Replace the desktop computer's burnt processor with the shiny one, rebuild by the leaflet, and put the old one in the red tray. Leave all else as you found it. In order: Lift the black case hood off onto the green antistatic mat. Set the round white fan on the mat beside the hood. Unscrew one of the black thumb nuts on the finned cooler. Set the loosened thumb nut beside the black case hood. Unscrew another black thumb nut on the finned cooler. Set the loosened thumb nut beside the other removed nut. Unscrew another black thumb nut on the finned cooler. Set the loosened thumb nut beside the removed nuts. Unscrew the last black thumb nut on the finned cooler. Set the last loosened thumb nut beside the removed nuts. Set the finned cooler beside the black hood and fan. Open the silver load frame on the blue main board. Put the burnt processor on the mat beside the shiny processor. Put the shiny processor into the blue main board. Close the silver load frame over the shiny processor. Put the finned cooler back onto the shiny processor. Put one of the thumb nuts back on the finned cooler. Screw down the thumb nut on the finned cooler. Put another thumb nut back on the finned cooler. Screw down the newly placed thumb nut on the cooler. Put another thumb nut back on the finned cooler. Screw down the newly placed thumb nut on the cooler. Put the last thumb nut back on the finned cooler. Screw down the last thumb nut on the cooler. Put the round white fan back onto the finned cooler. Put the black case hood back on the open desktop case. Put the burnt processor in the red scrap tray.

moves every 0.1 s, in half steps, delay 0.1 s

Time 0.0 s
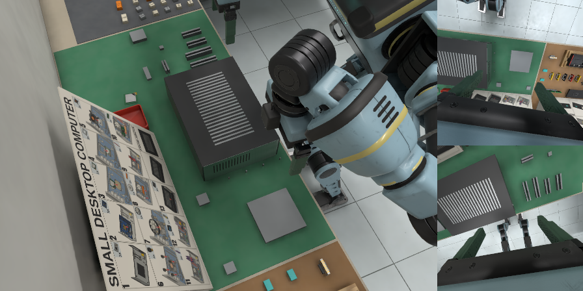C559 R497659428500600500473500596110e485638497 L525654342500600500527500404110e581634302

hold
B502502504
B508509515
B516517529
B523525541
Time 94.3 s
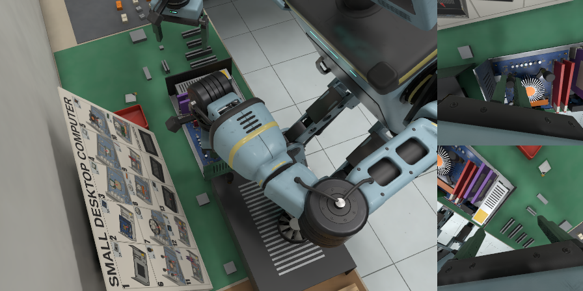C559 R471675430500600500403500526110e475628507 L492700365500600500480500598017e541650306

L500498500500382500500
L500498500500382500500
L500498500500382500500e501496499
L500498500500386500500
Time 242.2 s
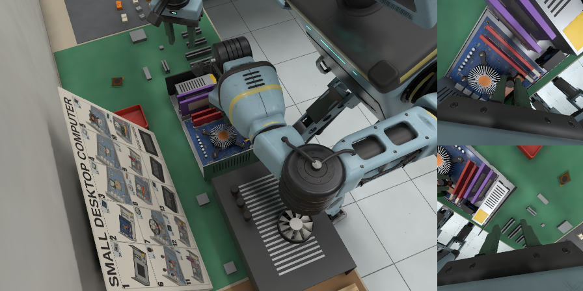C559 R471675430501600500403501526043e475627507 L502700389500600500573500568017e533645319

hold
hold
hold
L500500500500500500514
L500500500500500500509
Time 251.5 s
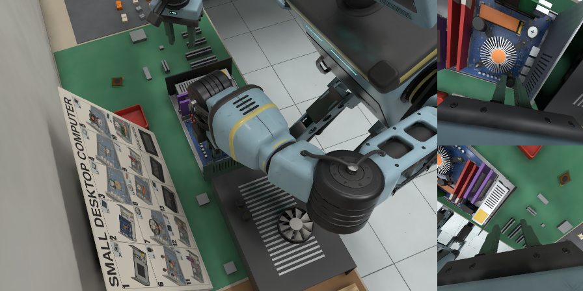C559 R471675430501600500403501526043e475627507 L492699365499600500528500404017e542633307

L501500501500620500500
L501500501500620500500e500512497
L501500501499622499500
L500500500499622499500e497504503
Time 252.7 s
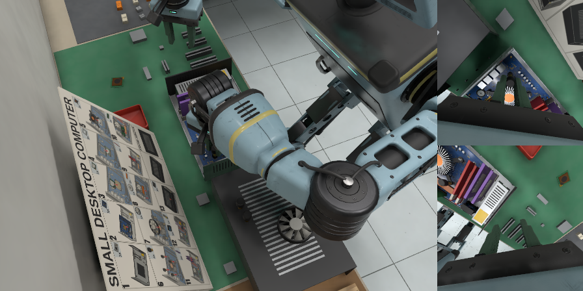C559 R471675430501600500403501526043e475627507 L492700365500600500431500572017e541639306

L500500500500620500500
L500498500500620500500
L500498500500618500500
L499500499500614500500e500500500
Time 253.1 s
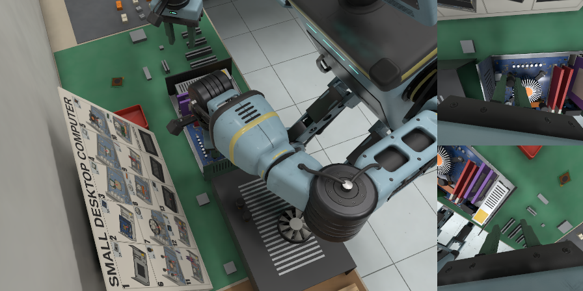C559 R471675430501600500403501526043e475626507 L492700365500600500512500599017e542641306

L500500500500578500500
L500500500500532500500
hold
hold
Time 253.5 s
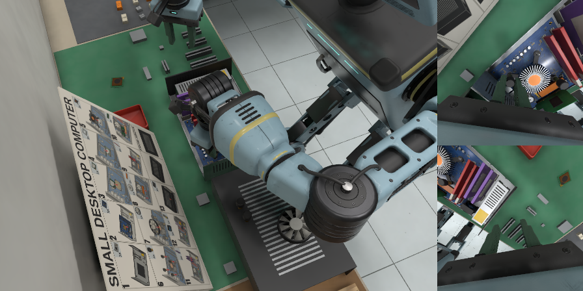C559 R471675430501600500403501526043e475626507 L492700365500600500555500584017e542640306

L500500500500484500515
L500500500500462500506
L500500500500428500500
L499500499500398500500e501496499
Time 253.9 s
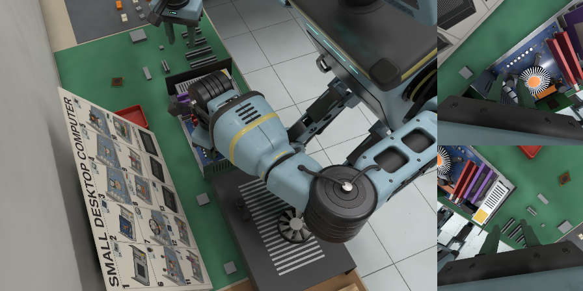C559 R471675430501600500403501526043e475626507 L492700365500600500537500593024e542640306

L499500499500386500500
L500500500500384500500e500492500
L501500501500386500500
L501498501500386500500e499490504
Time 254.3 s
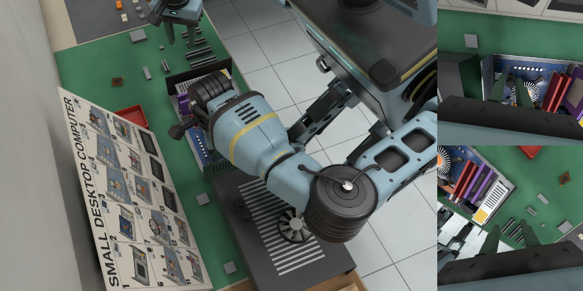C559 R471676430501600500403501526043e475627507 L492700365500600500456500590023e542639306

L500498500500382500500
L500500500500380500500e500494500
L500504500501380499500
L500498500500380500500e501490501
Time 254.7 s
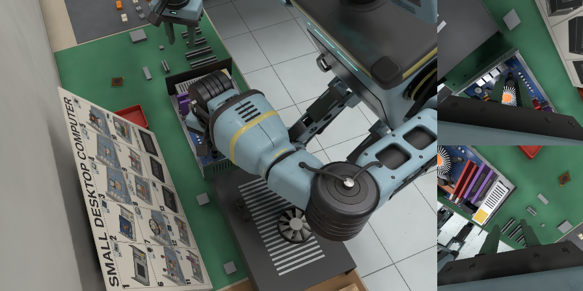C559 R471676430501600500403501526043e475627507 L492700365500600500403500524023e542638306

L500496500500378500500
L500502500500380500500e499486504
L500504500500380500500
L499496499500380500500
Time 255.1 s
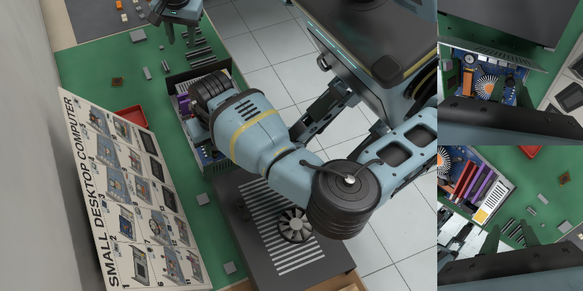C559 R471676430501600500403501526043e475626507 L492700365500600500420500440023e542635307

L500498500500380500500e501494499
L500502500500380500500
L500500500500382500500e500486503
L500496500500384500500
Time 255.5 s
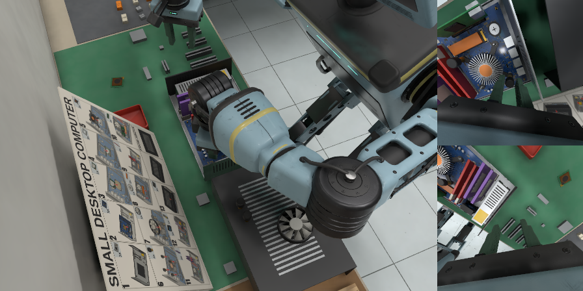C559 R471676430501600500403501526043e475627507 L492700365500600500486500401023e542635307

L501500501500384500500
L501502501500382500500e499492501
L500500500501380501500e503486500
L500500500501380501500
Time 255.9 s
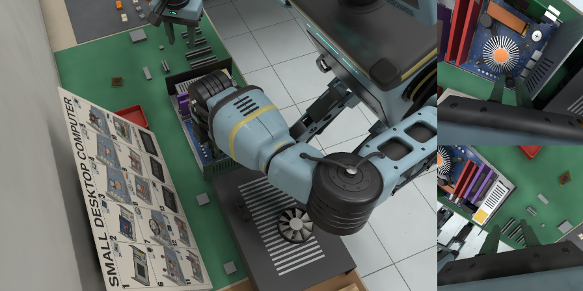C559 R471675430501600500403501526043e475626507 L492699365500600499575500434023e542631307

Re500502500 L501502499500380500500e500486503
L500500500500380500500
L500498500500414500500
L500500500500462500500
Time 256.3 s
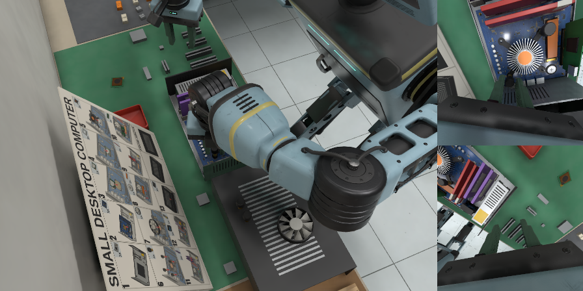C559 R471675430501600500403501526043e475626507 L492699365500600500599500513023e542629308

L500500500
hold
L500500500500502500491
L500500500500512500500
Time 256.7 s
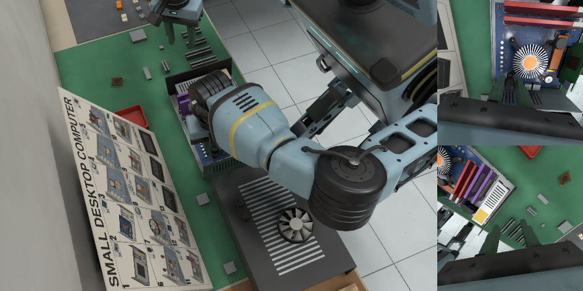C559 R471675430501600500403501526043e475626507 L492699365500600500598500522023e542629308

L500500500500528500500e501500499
L501500501500562500500
L500500500500596500496e499510499
L500502500501616499500
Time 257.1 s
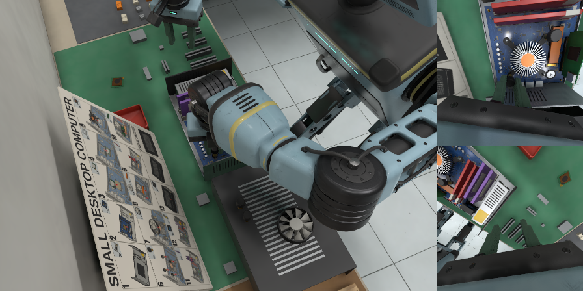C559 R471675430501600500403501526043e475626507 L492699365500600499599500489017e542630308

L501502501501620499500e500512497
L501502501500620500500
L503500500500622500500e501510496
L503502500500622500500
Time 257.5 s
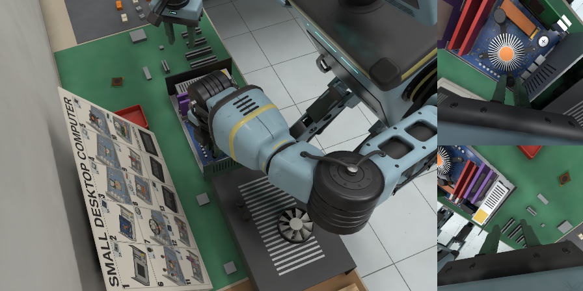C559 R471675430501600500403501526043e475626507 L492699365499600500554500416017e542633307

L503502500500620500500e500510497
L503502500499620499500
L503502500499622499500e499506501
L503502500499618499500
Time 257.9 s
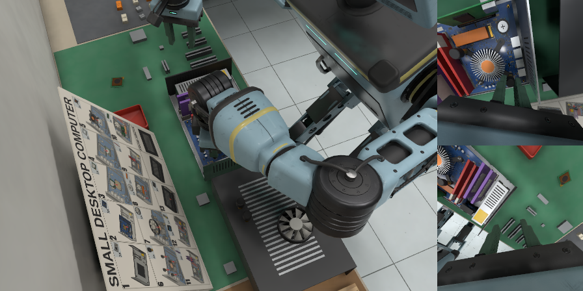C559 R471675430501600500403501526043e475626507 L492699365499600500468500405017e542635307

L503502500500616500500
L501502499500614500500e500512497
L501502499499616499500
L501502499499616499500e499502501
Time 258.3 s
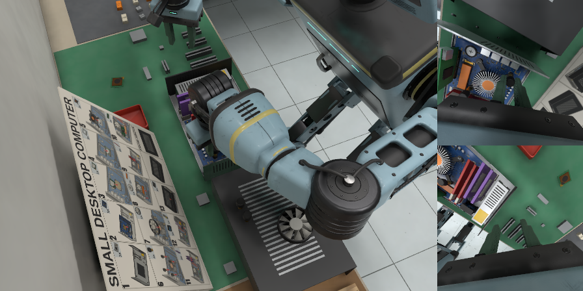C559 R471676430501600500403501526043e475626507 L492699365499600501407500462017e542637306

L501502499500616500500
L501502499500614500500
L501502499500614500500e499504501
L500500497500614500500
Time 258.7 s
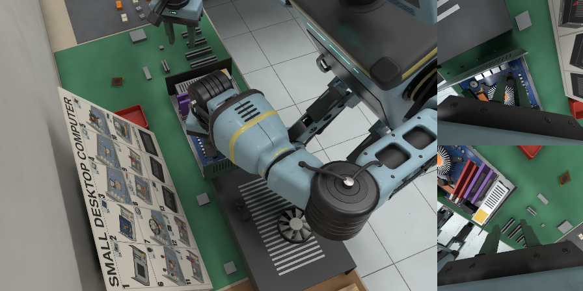C559 R471675430501600500403501526043e475626507 L492699365500600500411500545017e542638306

L500500497500618500500
L499500499500618500500
L499502499500616500500e499502501
L500502500500616500500
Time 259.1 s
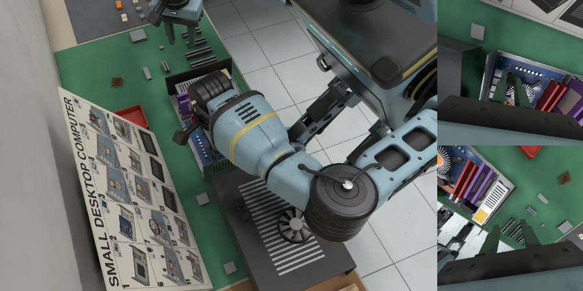C559 R471675430501600500403501526043e475626507 L492699365500600500477500597017e542639306

L500502500500618500500
L500502500500604500500
L500502500500560500500
L500502500500520500500
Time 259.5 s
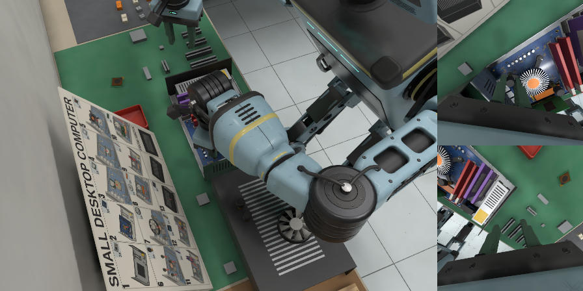C559 R471675430501600500403501526043e475626507 L492699365501600500552500585017e542641306

hold
hold
L500502500500484500515e499490501
L500502500500462500506
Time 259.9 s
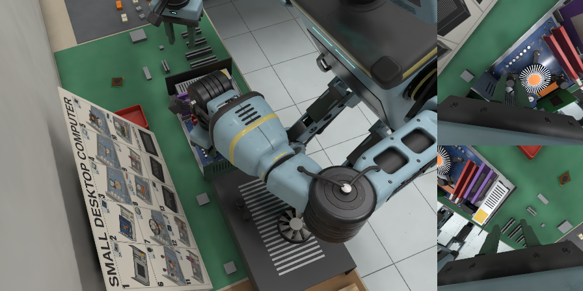C559 R471675430501600500403501526043e475626507 L492699365501600500554500584017e542640306

L500502500500430500500
L499498501501400501500
L500500500500386500500e500496500
L500500500500382500500
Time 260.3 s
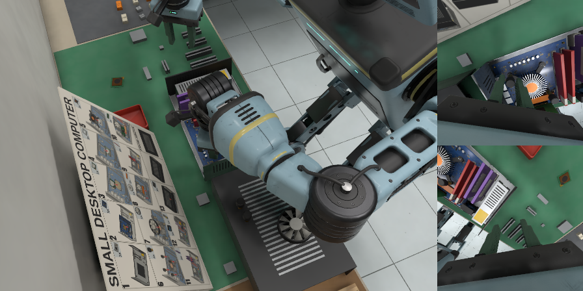C559 R471675430501600500403501526043e475626507 L492700365500600501498499600023e542640306

L499500501500380500500e500492500
L500500500500380500500
L501500501499382499500e499488504
L500498500500384500500
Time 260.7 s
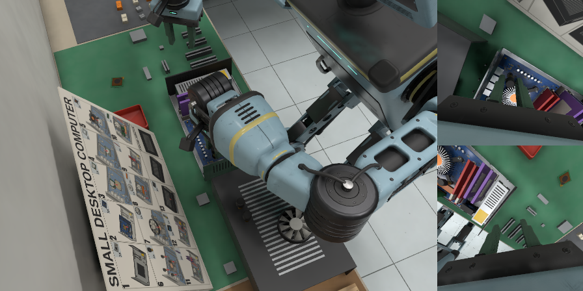C559 R471675430501600500403501526043e475626507 L492700365500600500421500562023e542638306

L500500500500386500500
L501502499500386500500e499496501
L500498500500384500500
L500498500500380500500e500492500
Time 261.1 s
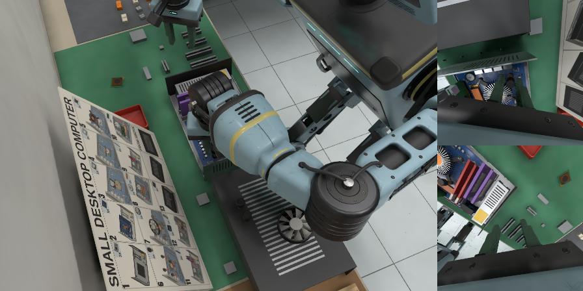C559 R471676430501600500403501526043e475626507 L492700365500600500402500482023e542637306

Re500500500 L500500500500380500500
L500500500500380500500
L499498501500378500500
L503504500501380499500e501498499
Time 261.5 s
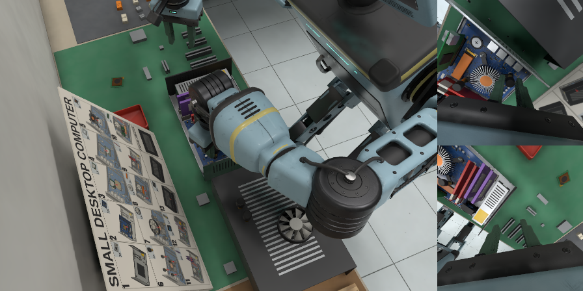C559 R471675430501600500403501526043e475626507 L492699365499600500452499412023e542635307

L500500500500378500500
L499500499500380500500e499486504
L500500500500380500500
L500498500500380500500
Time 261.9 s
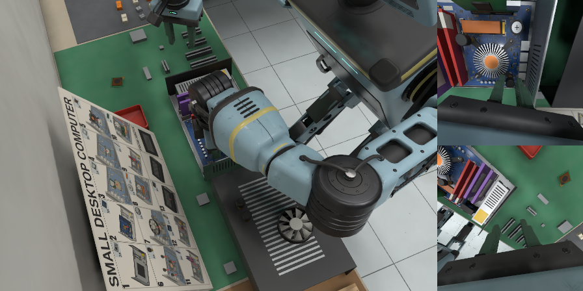C559 R471675430501600500403501526043e475626507 L492700365500600500538500408023e542633307

L500500500500378500500e502486504
L500500500500378500500
L500500500500380500500
L500500500500382500500e501490501
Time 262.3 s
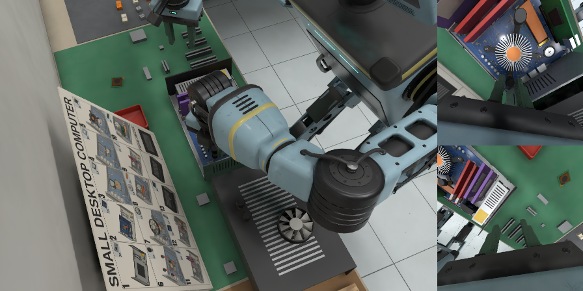C559 R471675430501600500403501526043e475626507 L492700365500600500596499473023e542631308

L499500501500416500500
L500500500500464500500
L500500500
hold
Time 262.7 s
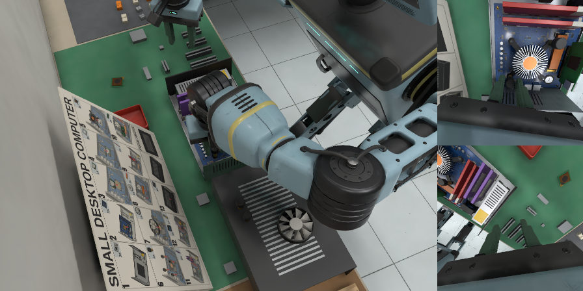C559 R471675430501600500403501526043e475626507 L492700365501600500598499522023e542630308

L500500500500502500491
L500500500500512500500
L500500500500528500500
L500500500500562500500e501500499
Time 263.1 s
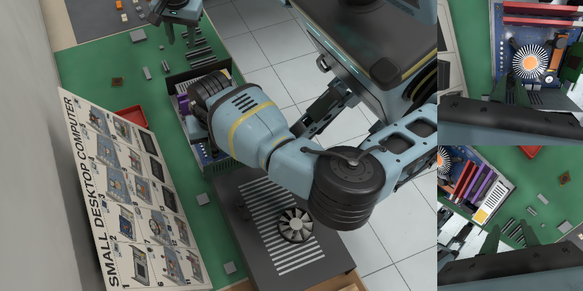C559 R471675430501600500403501526043e475626507 L492700365501600500598499518017e542630308

L500500500500596500500
L500500500500614500496
L501500501501620501500e500512494
L501500501501622501500
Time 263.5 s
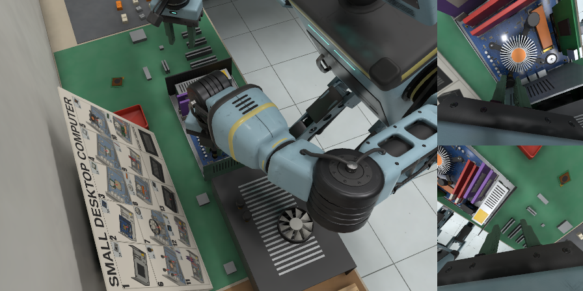C559 R471675430501600500403501526043e475626507 L492700365500600500585500448017e542632307

L501500501500620500500
L503500500500620500500e500512497
L503500500500620500500
L503500500500620500500e499504501
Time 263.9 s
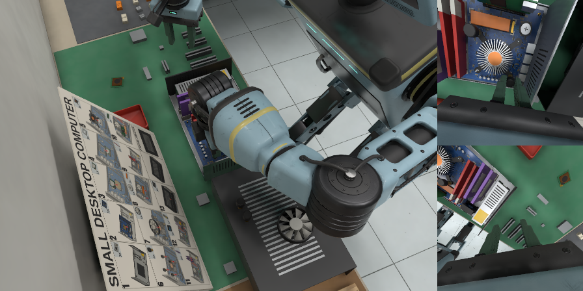C559 R471675430501600500403501526043e475626507 L492700365499600500513500401017e542635307

L503500500500616500500
L503500500500618500500
L503500500499618499500
L501500499499618499500e497504500
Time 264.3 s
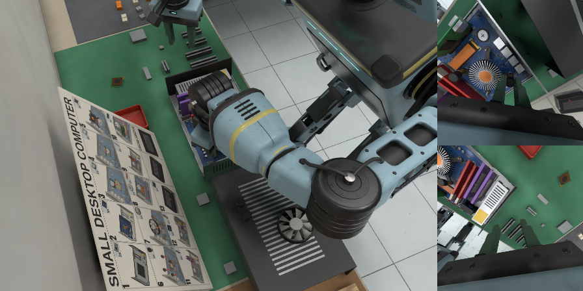C559 R471676430501600500403501526043e475625507 L492700365499600500432500427017e542637306

L500500500500616500500
L500500500500614500500e500504500
L500500500500614500500
L501500499500616500500
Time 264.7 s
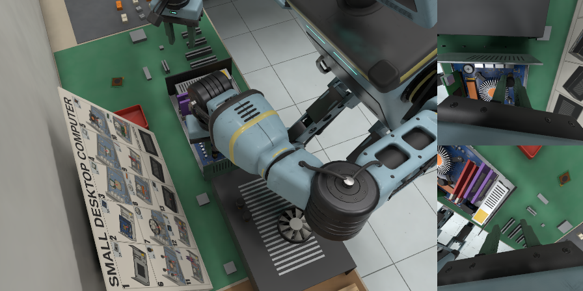C559 R471675430501600500403501526043e475626507 L492700365500600500400500503017e542638306

L501500499500616500500e500508497
L501500499500614500500
L501500499500616500500e500502500
L500500500500614500500
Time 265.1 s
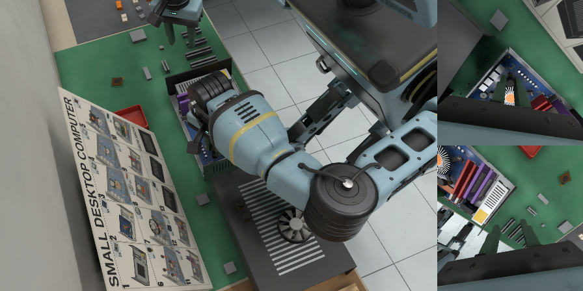C559 R471675430501600500403501526043e475627507 L492700365500600500437500578017e542639306

L500500500500614500500
L500500500500616500500e499502501
L500500500500616500500
L500500500500608500500
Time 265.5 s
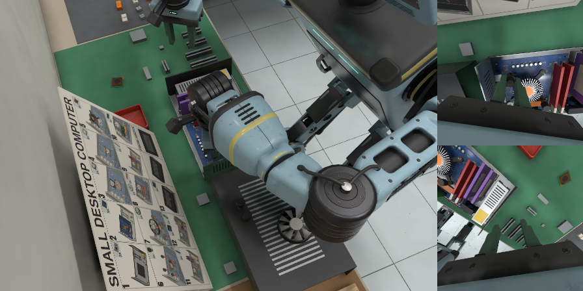C559 R471675430501600500403501526043e475626507 L492700365500600500517500599017e541640306

L500500500500568500500
hold
hold
hold
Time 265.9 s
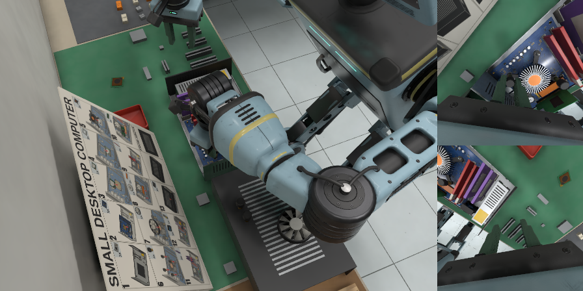C559 R471675430501600500403501526043e475626507 L492700365500600500555500584017e541641306

L500500500500484500514
L499498499500462500506e500492500
L499500499500430500500
L500500500500402500500
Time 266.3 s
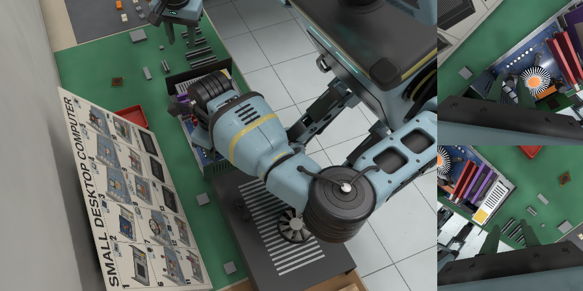C559 R471675430501600500403501526043e475626507 L492700365500600500537500593023e541640306

L501500501500388500500e500496500
L500500500500386500500
L500500500500384500500e501492499
L500500500500380500500
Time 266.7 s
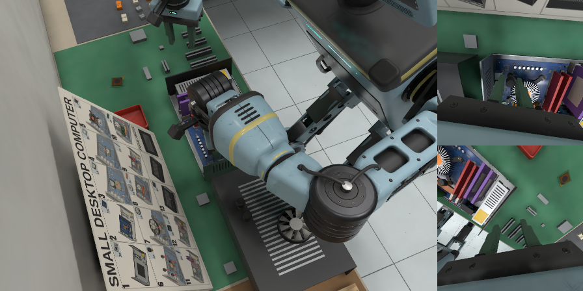C559 R471675430501600500403501526043e475627507 L492700365500600500458500591023e542639306

L500498500500380500500e501488501
L500498500500384500500
L500502500500384500500
L501506501499384499500e499496501
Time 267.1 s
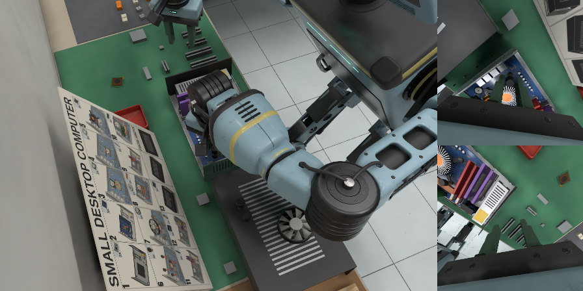C559 R471675430501600500403501526043e475626507 L492699365500600501403500526023e542638306

L500498500500384500500
L500498500500382500500e501492499
L500498500500380500500
L500500500500380500500e500488503
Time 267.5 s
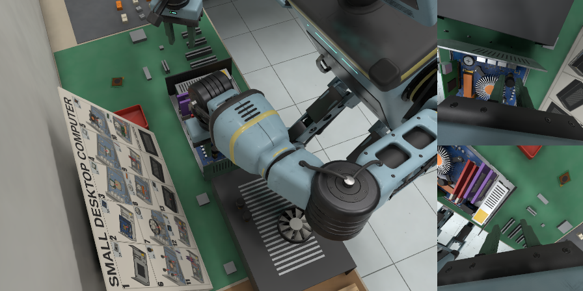C559 R471675430501600500403501526043e475627507 L492700365500600500418500443023e542637306

L500498500500380500500
L500500500500384500500
L500504500501384499500e500496500
L499500501500382500500
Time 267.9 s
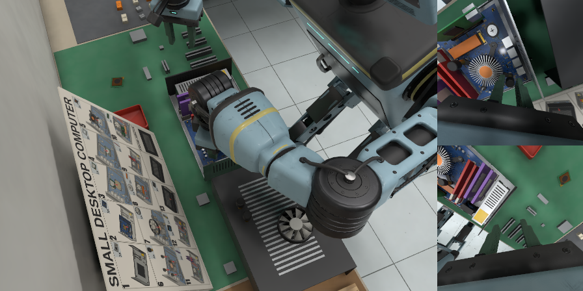C559 R471675430501600500403501526043e475627507 L492700365500600500491500400023e542635307

L500498500500380500500e500486503
L500498500500378500500
L500500500500380500500
L500502500500380500500e501490501
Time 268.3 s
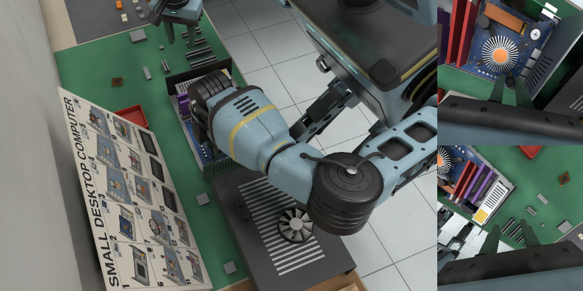C559 R471675430501600500403501526043e475626507 L492700365500600500572500430023e542633307

L500500500500378500500
Re500500500 L500500500500378500500e502482504
L501502501500408500500
L500498500500454500500
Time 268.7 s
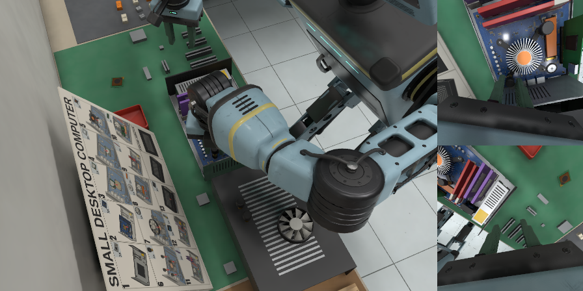C559 R471675430501600500403501526043e475626507 L492700365500600500599500510023e542630308

L500500500
hold
L500500500500500500500
hold
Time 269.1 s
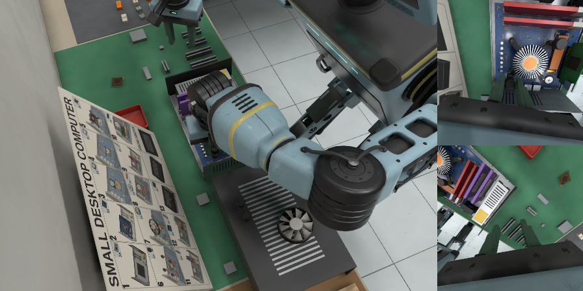C559 R471675430501600500403501526043e475626507 L492700365501600500598500522023e542630308

hold
L500500500500516500491
L500500500500538500500
L500500500500572500500
L500500500500604500500e501510496
